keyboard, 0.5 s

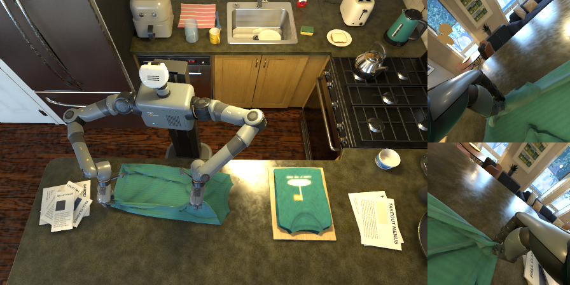R -576 1402 355, -1 100 -8, -14 -8 -99, 0, tips 16 34 124, 24 50 125, 6 51 124, -14 43 56. L -112 1323 326, -1 100 -9, 11 9 99, 0, tips 15 -37 123, 24 -50 125, 6 -50 124, -13 -47 121. Base. Camera 1459, -1 89 46, 100 1 0

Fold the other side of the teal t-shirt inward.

R> d3 f8 w14 L> d8 f32 w48
